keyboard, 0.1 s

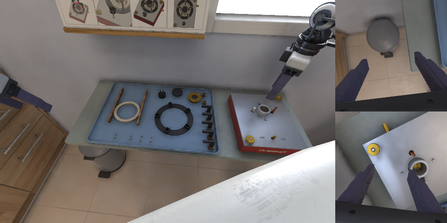R 411 401 416, 2 100 0, -62 1 -78, 68. L -447 374 316, 3 95 31, 99 0 -10, 93. Base. Head -20 52. Camera 518, 0 79 62, 100 0 0

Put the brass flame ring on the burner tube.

R> a8 s1 q4
